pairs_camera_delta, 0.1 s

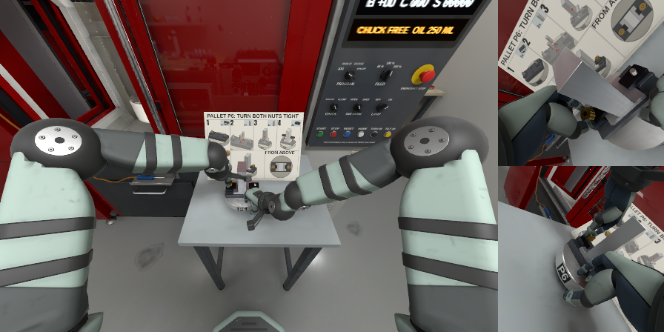R 1 149 613, -18 63 76, -45 -74 50, 22, tips 13 15 105, 13 64 105, 5 36 62, -9 34 55. L -80 64 635, -2 73 68, 4 68 -73, 9, tips 13 -25 104, 13 -54 105, 5 -38 53, -8 -36 47. Base. Head 0 43. Camera 1480, 0 -73 -69

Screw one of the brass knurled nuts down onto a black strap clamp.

R: position x=+3 y=+14 z=+8 rotation rx=-2.3 ry=+0.9 rz=-1.3 grip=-3 thumb thumb_x=+0 thumb_y=+0 thumb_z=+0 index index_x=+1 index_y=-6 index_z=+0 middle middle_x=+0 middle_y=+0 middle_z=+0 ring ring_x=+0 ring_y=+0 ring_z=+0 | L: position x=+0 y=+0 z=+1 rotation rx=-0.2 ry=+0.1 rz=+0.1 grip=-9 thumb thumb_x=+0 thumb_y=+1 thumb_z=+0 index index_x=+0 index_y=-1 index_z=+1 middle middle_x=+0 middle_y=+0 middle_z=+0 ring ring_x=+0 ring_y=+0 ring_z=+0 | base forward=+0 left=+0 turn_left=+0.0 | head pan=-0.1 tilt=+0.0
